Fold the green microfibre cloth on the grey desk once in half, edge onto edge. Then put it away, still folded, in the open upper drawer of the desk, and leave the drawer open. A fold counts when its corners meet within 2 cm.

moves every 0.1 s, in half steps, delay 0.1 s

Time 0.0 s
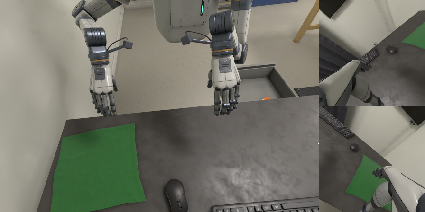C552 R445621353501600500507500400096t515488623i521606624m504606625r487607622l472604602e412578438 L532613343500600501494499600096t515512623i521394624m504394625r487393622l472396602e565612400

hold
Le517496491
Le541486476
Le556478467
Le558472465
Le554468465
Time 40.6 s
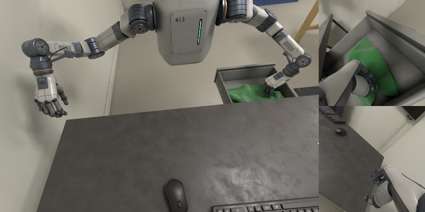C552 R395625351500600500515500401036t515521624i521572625m504572625r488573622l473575609e411611426 L640693419521598502598479506003t515465624i522448626m504446625r487448622l471444610e614610457

L500494500t501520500i499478499m500480499r501480499
L500494500i499485499m500489499r502490498l501492499
L502494500t500505500i500495499m500496499r501497498l501495499
Lr500499500
L502496498i500501500m500501500r500501500
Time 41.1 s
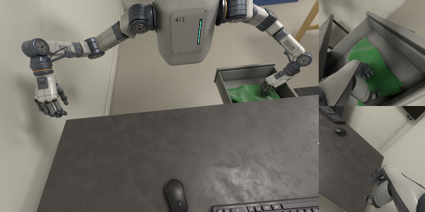C552 R395625351500600500515500401036t515521624i521572625m504572625r488573622l473575609e411611426 L641691419521598502598479506045t515483624i521423625m504424625r488423621l472423609e614609457

L502494500
L500494500t500499500r500501500
L500490500
L500470500
L498444500
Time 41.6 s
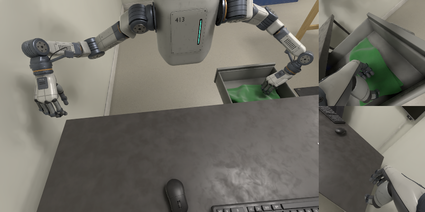C552 R395625351500600500515500401036t515521624i521572625m504572625r488573622l473575609e411611426 L641689419521598502598479506042t515482624i521424625m504425625r488424621l472422609e615608457

L492420498500500504500
L490404491500500508500e501472518
L487398485499500514500e506476508
L483398481499500518500e512468501
L483398477499500518500e520448495
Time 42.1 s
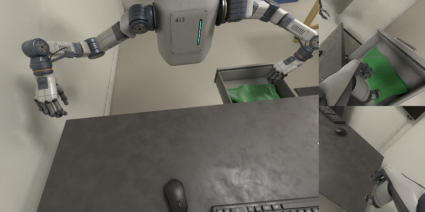C552 R395625351500600500515500401036t515521624i521572625m504572625r488573622l473575609e411612426 L638665416514599501599486506042t515482624i521424625m504425625r488424621l472422609e615601462

L483402477499500518500e522436493
L485420481499500516500e519448491
L489442485499500512500e513466491
L492470492
hold
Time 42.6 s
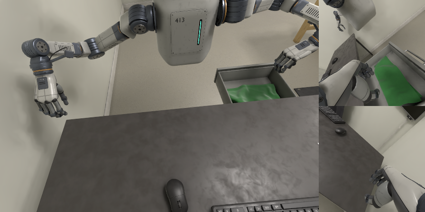C552 R395625351500600500515500401036t515521624i521572625m504572625r488573622l473575609e411612426 L633644411501600500600499506042t515482624i521424625m504425625r488424621l472422609e619588461

L500500500500500502500
hold
hold
L484512507500494500500
L467528516498488500500
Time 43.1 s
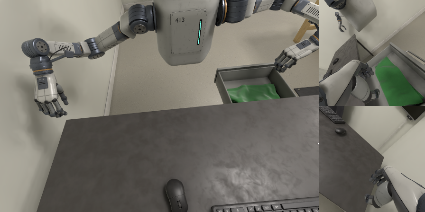C552 R395625351500600500515500401036t515521624i521572625m504572625r488573622l473575609e411612426 L633644411500600500600500507042t515482624i521424625m504425625r488424621l472422609e620587461

L453540525498482502500
L442546531496480502500
L436550533496478502500
L436550531496476502500e451492547
L438550529496476502500e462462540
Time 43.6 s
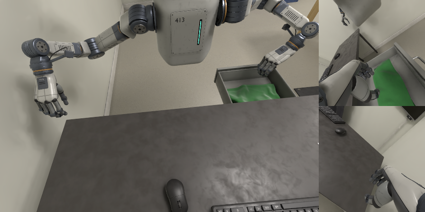C552 R395625351500600500515500401036t515521624i521572625m504572625r488573622l473575609e411612426 L618656419499600497597501525042t515482624i521424625m504425625r488424621l472422609e609590473

L438548531496478502500e470450530
L438548533496478502500e475454523
L438548531496476502500e479464515
L438550531496476502500e488472507
L440548529496478502500e494476504
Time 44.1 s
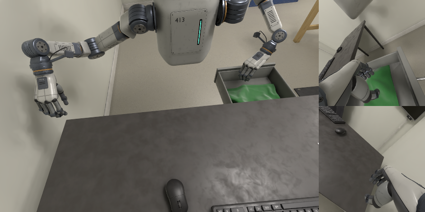C552 R395625351500600500515500401036t515521624i521572625m504572625r488573622l473575609e411612426 L601670428499600494589503546042t515482624i521424625m504425625r488424621l472422609e601580481

L453538523496482502500e496490502
L467526518498488502500e498494502
L481514509500494500500
L494504502500498500500
L500500500
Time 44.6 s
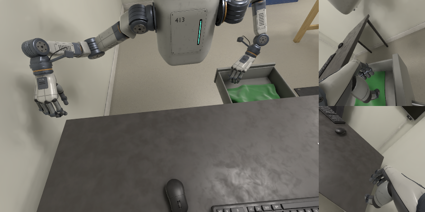C552 R395625351500600500515500401036t515521624i521572625m504572625r488573622l473575609e411612426 L591678433500600492583505556042t515482624i521424625m504425625r488424621l472422609e600576481

hold
L502500500500502500500t500495500i500505500m500505500r500506500l500507500
L502502498500508500500t500489500i500511500m500512500r500512500l500513500e519496487
L502506494500516500500t500489500r500512500l500513500e538496472
L503508490502524500500t500489500i500511500m500512500r500512500l500511500
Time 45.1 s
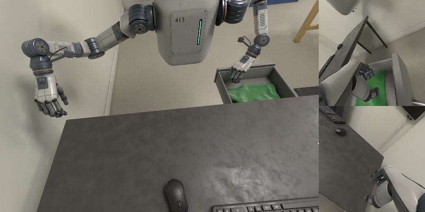C552 R395625351500600500515500401036t515521624i521572625m504572625r488573622l473575609e411612426 L591678432499600492585505553029t515475624i521431625m504432625r488432622l472431609e601576480

L503510490502528500500t500492500i500509500m500505500r500505500l500505500
L505510488502530498500t500497500i500504500m500505500r500504500l500503500
L503510488502532498500t500497500i500503500r500502500
L503510488504532500500t500491497i500504499m500503499
L505512488504530500500t500498500i500501500m500501500
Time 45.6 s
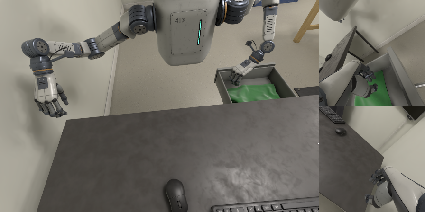C552 R395625351500600500515500401036t515521624i521572625m504572625r488573622l473575609e411612426 L592681429498600494596504527010t515466624i521441625m504441625r488441622l472439609e613578471

L505512488502530500500t501489496i500505498m500504499
L503510490502532500500t500504501i500498500m500499500
L503510488502532500500t501493498i500504499m500502499
L505510488502530498500t501487495i500507498m500503499e531504444
L503508490502524498500t502482493i499510497m500505498e527498447
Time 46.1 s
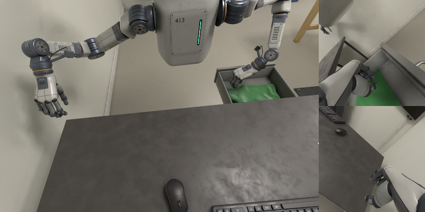C552 R395625351500600500515500401036t515521624i521572625m504572625r488573622l473575609e411612426 L593684426496600498600504498000t516459622i521444624m504443624r488441622l472439609e621581459

L500506494502518500500t499508503i500496502m500497502e518498461
Lm500496502
hold
hold
hold
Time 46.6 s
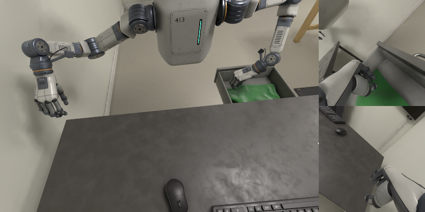C552 R395625351500600500515500401036t515521624i521572625m504572625r488573622l473575609e411612426 L593685425496600499599503487007t515464624i521442626m504442625r488441622l472439609e626581450

L500508500
L500520500
L500528498
L498534500
L498532500
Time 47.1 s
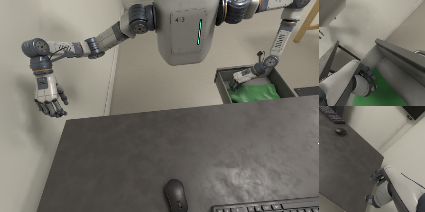C552 R395625351500600500515500401036t515521624i521572625m504572625r488573622l473575609e411612426 L593690425496600499599504487007t515464625i521442626m504442625r488441622l472439609e628581442

L500524500
L502516500
L500508500
hold
L500502500
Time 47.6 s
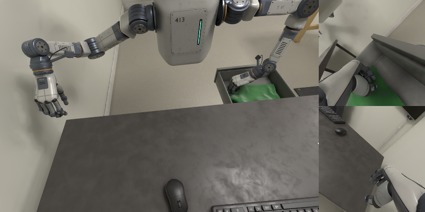C552 R395625351500600500515500401036t515521624i521572625m504572625r488573622l473575609e411612426 L593695425496600499599503487007t515464625i521442626m504442625r488441622l472439609e630584431

hold
L500502500
hold
L500502500m500499500
hold
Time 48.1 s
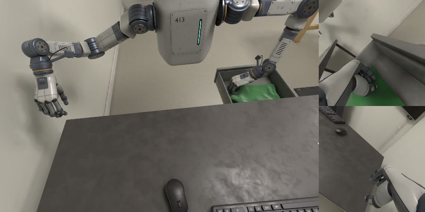C552 R395625351500600500515500401036t515521624i521572625m504572625r488573622l473575609e411612426 L593695425496600499599504487007t515464625i521442626m504442625r488441622l472439609e630584430

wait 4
L500502500
hold
L500502500
hold
Lt500501499
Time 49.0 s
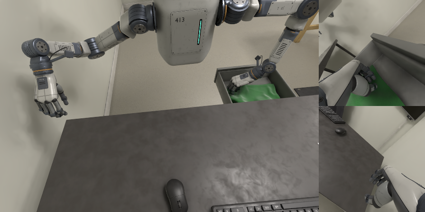C552 R395625351500600500515500401036t515521624i521572625m504572625r488573622l473575609e411612426 L593696425496600499599504487008t515464625i521442626m504442625r488441622l472439609e630584429

hold
hold
Lm501499500
L500502500
Lt500498500i500503499m500501500r500506500l501506500
Lt501491498i500507498m500503500
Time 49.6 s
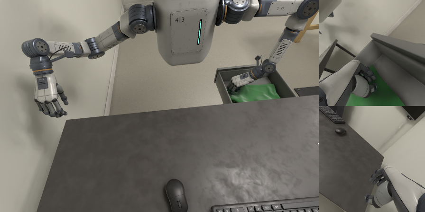C552 R395625351500600500515500401036t515521624i521572625m504572625r488573622l473575609e411612426 L593696425496600499599504487008t515465624i521442626m505442625r488441622l472439609e630584429

Lt502484494i499510496m500504498
Lt502484494i499509496m500504498r500503500l500503500
Lt501493498i500504499m500502500r500502500
Lt500498500i500503500
Lt501500501i500503500m500500501
Lt500502501i500502500r500502500l500502500
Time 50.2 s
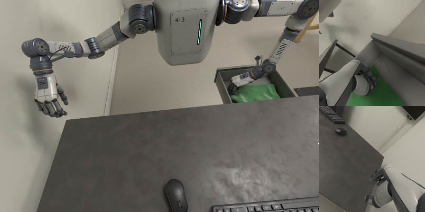C552 R395625351500600500515500401036t515521624i521572625m504572625r488573622l473575609e411612426 L593696425496600499599504487000t515456622i521447625m504446624r487448622l472446609e630584429

Lt500502501
L500502500t500502501i500501500r500502500l500502500
Lt500502501
L500502500
Lt500502501r500501500l500501500
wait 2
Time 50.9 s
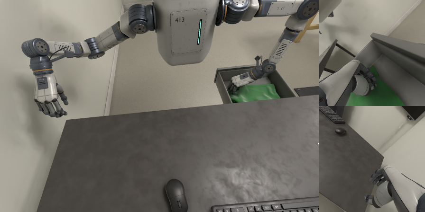C552 R395625351500600500515500401036t515521624i521572625m504572625r488573622l473575609e411612426 L593696425496600499599504487000t515461624i521448625m504446624r487450622l472449609e630584429

L500502500m500500501
L494502502r500501500
L488502501
L486500503
L486500503l500501500
L486502503
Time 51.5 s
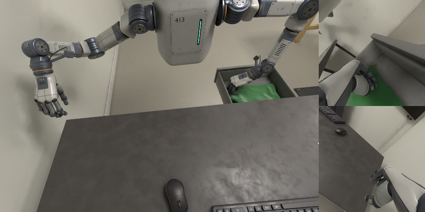C552 R395625351500600500515500401036t515521624i521572625m504572625r488573622l473575609e411612426 L591696425496600499599503487000t514462624i521448625m504448624r487452622l472449609e630585429

L488500503
L492500502
hold
hold
L500484500
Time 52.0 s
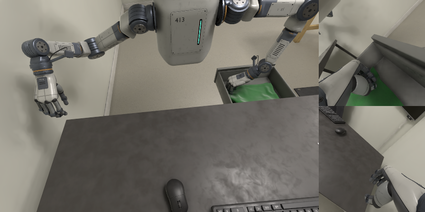C552 R395625351500600500515500401036t515521624i521572625m504572625r488573622l473575609e411612426 L589696426496600499599503487000t515462624i521448625m504448624r487452622l472450609e630585428

L500466502
L502454506498494502500r500501500
L505448510496488502500t500503500i500494500m500495500r500488501l500490500
L505456516492480502500
L503478514494484502500r500490500l500492500
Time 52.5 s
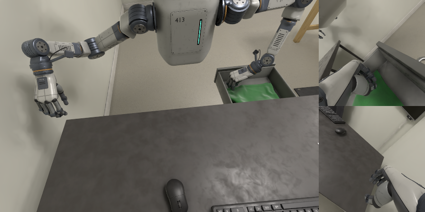C552 R395625351500600500515500401036t515521624i521572625m504572625r488573622l473575609e411612426 L589687427496600497600504491001t515462624i521447625m504446625r487450622l472449609e628578442

L500494504r500498499l501496500
Lr500500499
hold
L500500500l500499500
Le498502508
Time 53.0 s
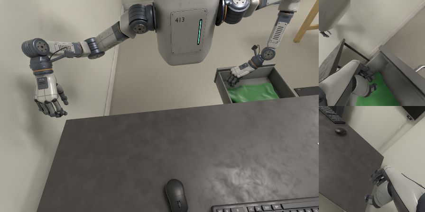C552 R395625351500600500515500401036t515521624i521572625m504572625r488573622l473575609e411612426 L590684429495600494600505498008t515465624i521442625m504442625r487441622l473440609e626575449

Le493508518
L500498500t500505500i500494500m500495500r500495500l500495500
L506480496t500516500i500483500m500484500r500484500l498484500
L516460495l499485500
L527440491l500489500
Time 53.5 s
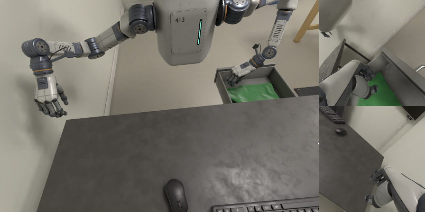C552 R395625351500600500515500401036t515521624i521572625m504572625r488573622l473575609e411612426 L591680428495600494600505498026t515473624i521432625m504432625r487432622l472430610e624574452

L533428486
L543428482502498498500e468470544
L553432479e467494548
L559438475502496498500e478504531
L564442473504496498500e491504514
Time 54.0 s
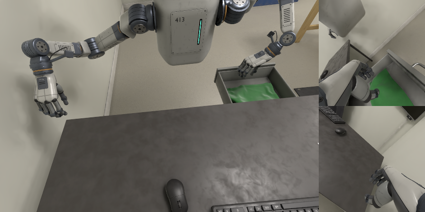C552 R395625351500600500515500401036t515521624i521572625m504572625r488573622l473575609e411611426 L602661423496600495600504500040t514481624i521425625m504426625r487425622l472423609e616566464

L564444471504496496500e500504500
L566446472504496496500
L566448472504494498500
L566448470504494498500
L555456475
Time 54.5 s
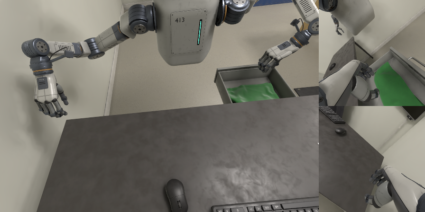C552 R395625351500600500515500401036t515521624i521572625m504572625r488573622l473575609e411612426 L620646416499600499600501505040t514481624i521425625m504426625r487425622l472423609e616566464

L539468482502498498500
L521484489
hold
hold
hold
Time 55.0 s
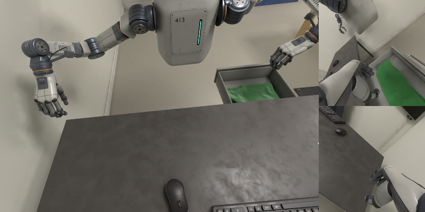C552 R395625351500600500515500401036t515521624i521572625m504572625r488573622l473575609e411612426 L627640413500600500600500506040t514481624i521425625m504426625r487425622l472423609e619566460

hold
hold
hold
hold
hold
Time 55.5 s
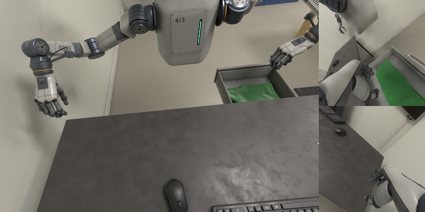C552 R395625351500600500515500401036t515521624i521572625m504572625r488573622l473575609e411612426 L627640413500600500600500506040t514481624i521425625m504426625r487425622l472423609e619566460

hold
hold
hold
hold
hold
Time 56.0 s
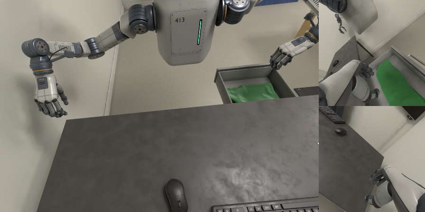C552 R395625351500600500515500401036t515521624i521572625m504572625r488573622l473575609e411612426 L627640413500600500600500506040t514481624i521425625m504426625r487425622l472423609e619566460

done
